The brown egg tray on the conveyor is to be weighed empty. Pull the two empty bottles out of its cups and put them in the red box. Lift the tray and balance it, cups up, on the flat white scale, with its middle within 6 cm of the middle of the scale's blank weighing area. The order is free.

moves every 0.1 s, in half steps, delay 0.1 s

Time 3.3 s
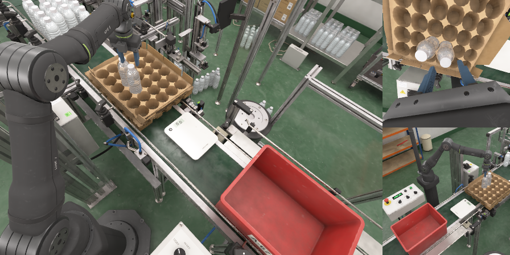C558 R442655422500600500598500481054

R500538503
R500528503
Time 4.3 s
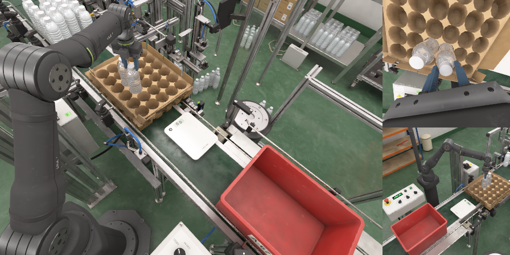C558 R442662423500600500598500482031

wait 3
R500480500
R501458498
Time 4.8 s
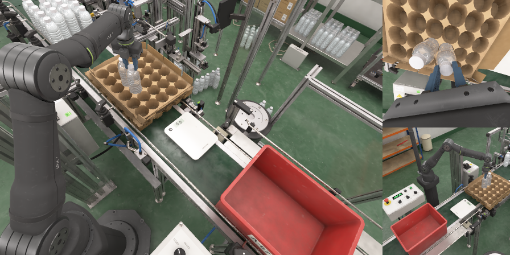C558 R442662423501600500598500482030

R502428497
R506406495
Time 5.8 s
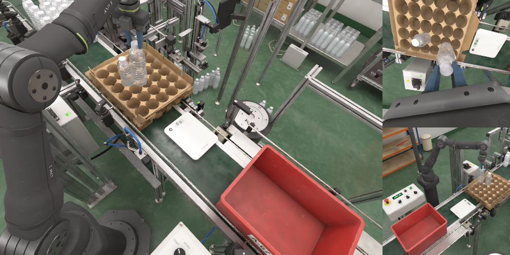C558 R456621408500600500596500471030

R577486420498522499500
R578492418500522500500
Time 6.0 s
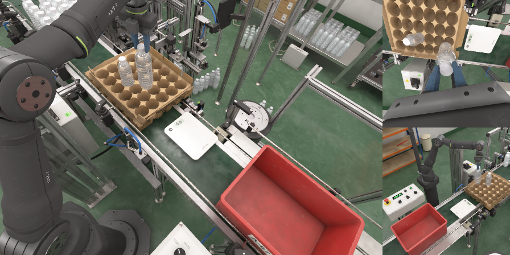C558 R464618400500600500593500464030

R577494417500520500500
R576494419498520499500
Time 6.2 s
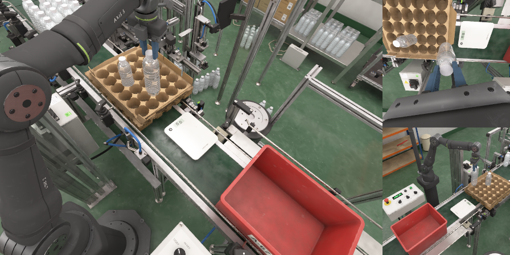C558 R472617391500600501590500456030

R577492417498522499500
R577494420500520500500
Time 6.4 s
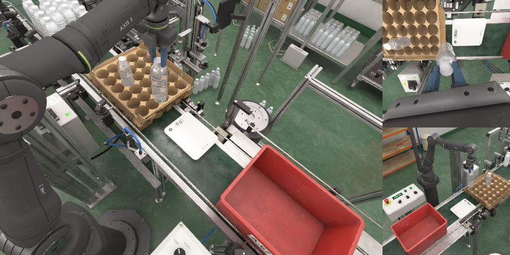C558 R480617382500600500586500450030

R579494417500520500500
R576494419498522499500
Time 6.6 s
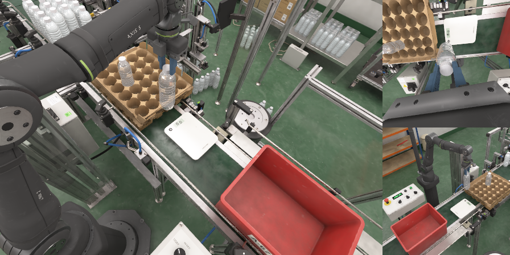C558 R489616373500600501582501443030

R577494417498522499500
R578494418498520499500
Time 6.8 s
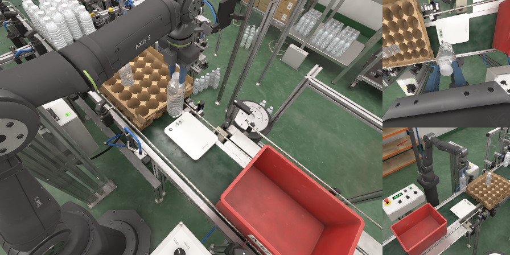C558 R497616365500600501578500437030

R579492417500520500500
R578494418500522500500
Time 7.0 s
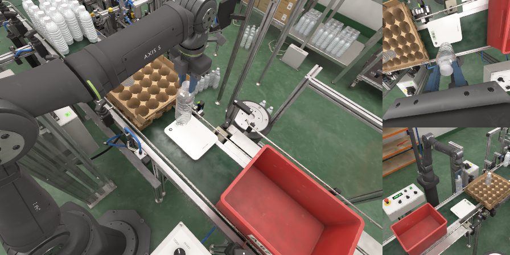C558 R505615356500600500573500431030

R577494417498522499500
R577494417498520499500
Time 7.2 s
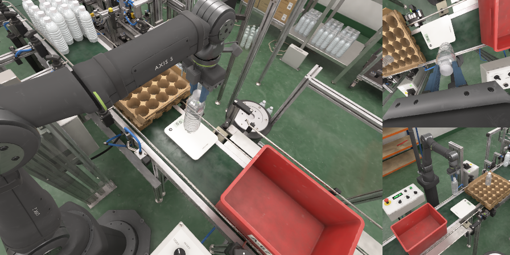C558 R513614347500600501567501426030

R574494420500520500500
R577494420500522500500
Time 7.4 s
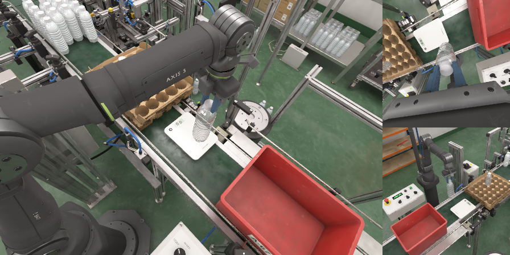C558 R521614338500600500561500421030

R577494420498520499500
R578494418498520499500
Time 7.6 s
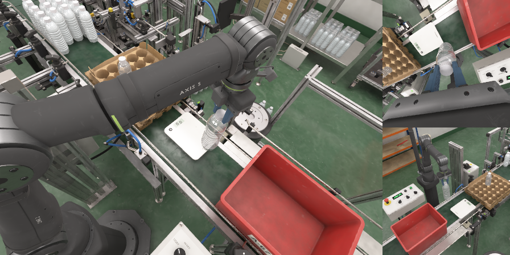C558 R530613330500600501554501416030

R577494417498520499500
R577494417500522500500
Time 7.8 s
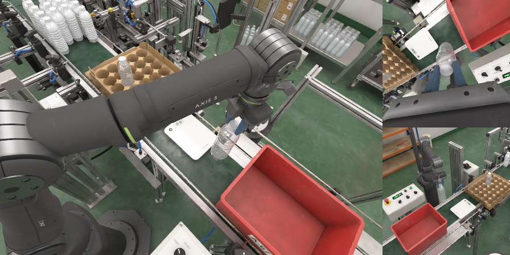C558 R538612321500600500548500412030

R578494418500522500500
R578496418498520499500
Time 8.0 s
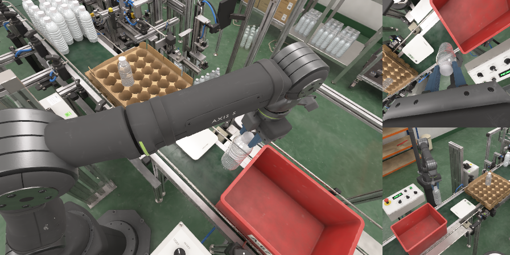C558 R546611312500600500541501409030

R576498419498520499500
R574504420500520500500
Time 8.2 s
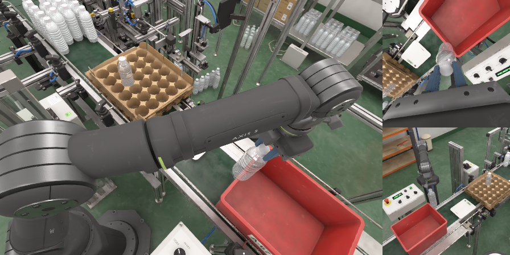C558 R554611303500600500534500406030

R570528427500520500500
R561556436498518499500
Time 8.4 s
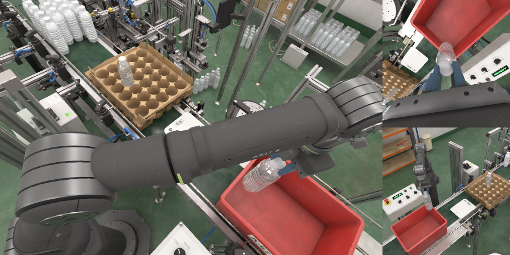C558 R562611294500600500527500404030

R543582454498512499500
R524600473
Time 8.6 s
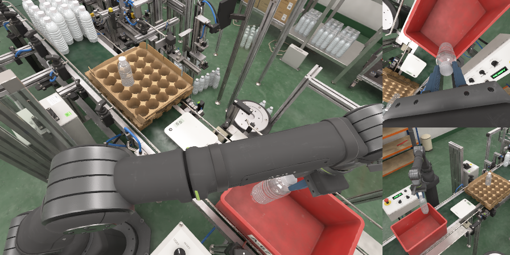C558 R569617287500600500520500402030

R513610489500502500500
R505610496
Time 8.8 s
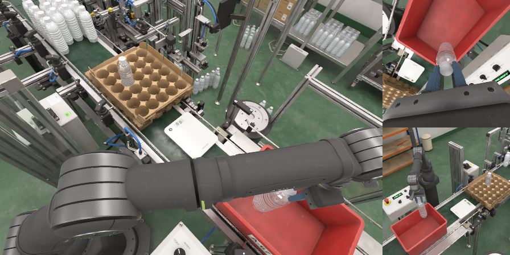C558 R572627284500600500518500402030

R500612500
R498608499
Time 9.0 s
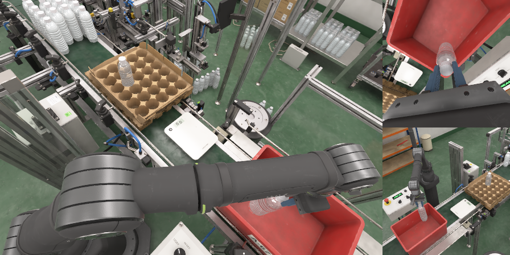C558 R573639284499600500517500401030

R500588500
R500566500
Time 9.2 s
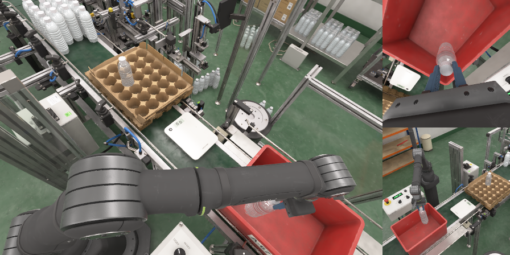C558 R573651284499600500517500401030

R499546502
R499532502501500498524
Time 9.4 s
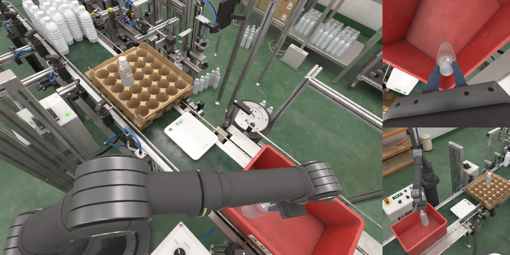C558 R573658284500600500517500401030

R500516500
hold
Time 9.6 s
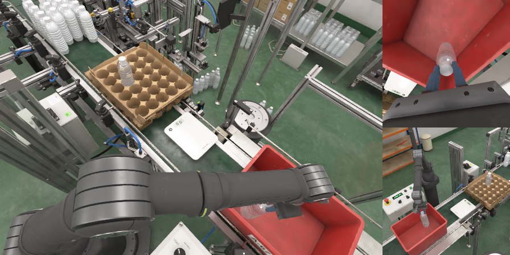C558 R573662284500600500517500401030

R500500500
hold
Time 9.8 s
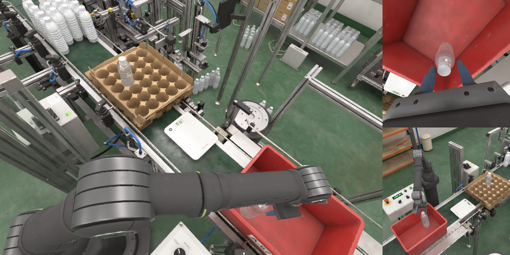C558 R573663284500600500517500401054

hold
hold
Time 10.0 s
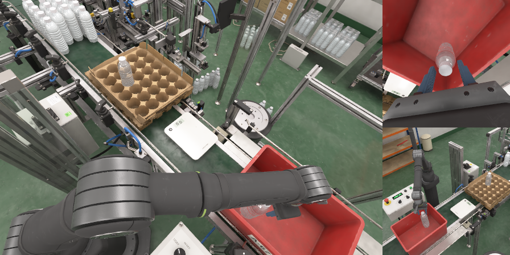C558 R573663284500600500517500401054

hold
hold
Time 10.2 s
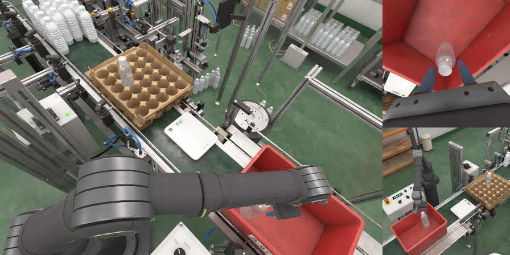C558 R573663284500600500517500401054

hold
R500482500
R499462502
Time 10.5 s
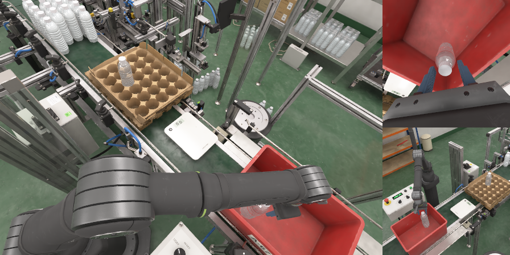C558 R573662284500600500517500401054

R491438509500498500500
R480424520500496500500
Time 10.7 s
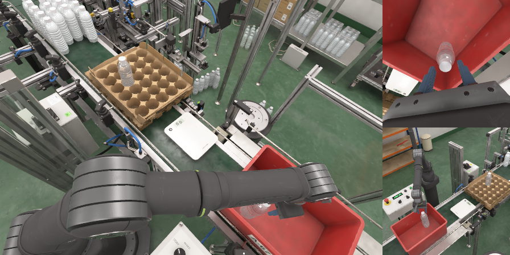C558 R572657284500600500517500402054

R459430544498490499500
R439454564500484500500
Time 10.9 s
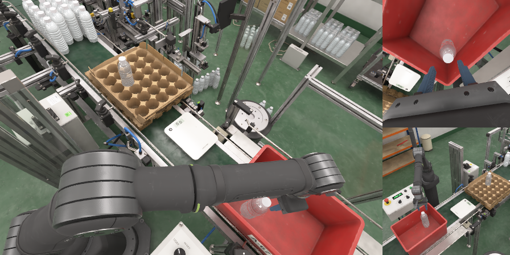C558 R570649287501600500519500402054

R425474577501480498500
R423488580501480498500
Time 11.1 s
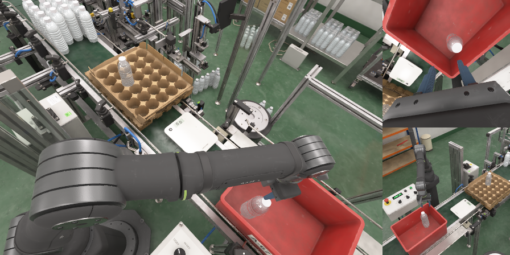C558 R562645294501600500526500403054

R422496582501480498500
R423498580501480498500
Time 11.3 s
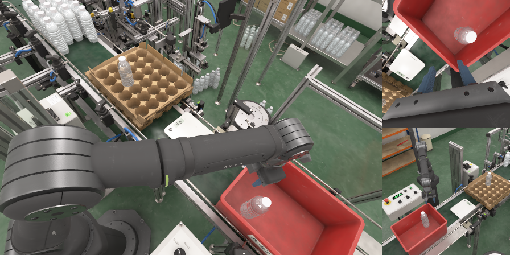C558 R554644303502600501533500406054

R419498582501478498500
R424500581501480498500
